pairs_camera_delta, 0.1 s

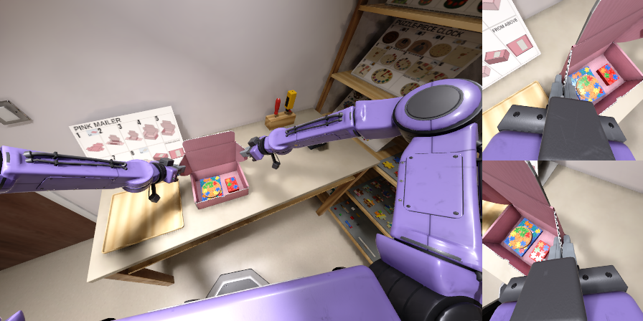R 15 -35 712, -58 14 80, 52 -69 50, 7. L -246 33 655, 23 -5 97, 92 34 -20, 6. Base. Camera 692, 0 -64 -77

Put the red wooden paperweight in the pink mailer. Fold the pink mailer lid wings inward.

R: position x=-5 y=+7 z=-2 rotation rx=+0.5 ry=+4.4 rz=+6.8 grip=-2 | L: position x=+8 y=+3 z=+0 rotation rx=+1.0 ry=-4.8 rz=-6.4 grip=-2 | base forward=+0 left=+0 turn_left=+0.0
